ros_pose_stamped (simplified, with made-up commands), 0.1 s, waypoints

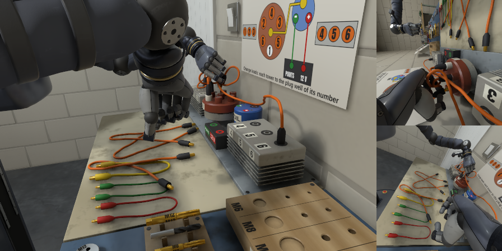R 391 -308 144, -16 6 -98, 34 94 0, 12, tips 17 28 107, 17 66 108, 6 43 74, -10 40 66, -22 39 60. L 651 48 143, 71 -28 -65, 37 93 0, 3, tips 18 -34 107, 18 -58 109, 7 -45 62, -10 -44 56, -22 -42 51. Base. Camera 372 -721 321, 18 91 -37, 98 -21 -6
right_pose: {position: {x: 0.3907, y: -0.3083, z: 0.1440}, orientation: {x: -0.172, y: -0.981, z: -0.015, w: 0.086}}
right_gripper: {position: 0.0122}
right_thumb: {thumb_x: 0.0173, thumb_y: 0.0277, thumb_z: 0.1067}
right_index: {index_x: 0.0173, index_y: 0.0664, index_z: 0.1079}
right_middle: {middle_x: 0.0063, middle_y: 0.0434, middle_z: 0.0740}
right_ring: {ring_x: -0.0098, ring_y: 0.0403, ring_z: 0.0657}
right_little: {little_x: -0.0217, little_y: 0.0389, little_z: 0.0596}
left_pose: {position: {x: 0.6514, y: 0.0478, z: 0.1430}, orientation: {x: 0.171, y: 0.891, z: -0.080, w: 0.413}}
left_gripper: {position: 0.0025}
left_thumb: {thumb_x: 0.0177, thumb_y: -0.0337, thumb_z: 0.1068}
left_index: {index_x: 0.0182, index_y: -0.0577, index_z: 0.1091}
left_middle: {middle_x: 0.0068, middle_y: -0.0448, middle_z: 0.0625}
left_ring: {ring_x: -0.0100, ring_y: -0.0435, ring_z: 0.0558}
left_little: {little_x: -0.0218, little_y: -0.0418, little_z: 0.0508}
base: {forward: 0.0000, left: 0.0000, turn_left: 0.000}

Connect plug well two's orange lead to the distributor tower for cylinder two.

right_pose: {position: {x: 0.3905, y: -0.3089, z: 0.1450}, orientation: {x: -0.172, y: -0.981, z: -0.015, w: 0.085}}
right_gripper: {position: 0.0133}
right_thumb: {thumb_x: 0.0164, thumb_y: 0.0267, thumb_z: 0.1075}
right_index: {index_x: 0.0171, index_y: 0.0661, index_z: 0.1077}
right_middle: {middle_x: 0.0063, middle_y: 0.0432, middle_z: 0.0739}
right_little: {little_x: -0.0215, little_y: 0.0389, little_z: 0.0597}
left_pose: {position: {x: 0.6527, y: 0.0478, z: 0.1462}, orientation: {x: 0.167, y: 0.845, z: -0.097, w: 0.499}}
left_gripper: {position: 0.0000}
left_thumb: {thumb_x: 0.0205, thumb_y: -0.0571, thumb_z: 0.0912}
left_index: {index_x: 0.0237, index_y: -0.0351, index_z: 0.0914}
left_middle: {middle_x: 0.0068, middle_y: -0.0450, middle_z: 0.0621}
left_ring: {ring_x: -0.0101, ring_y: -0.0436, ring_z: 0.0557}
left_little: {little_x: -0.0217, little_y: -0.0426, little_z: 0.0500}
base: {forward: -0.0001, left: 0.0000, turn_left: -0.001}
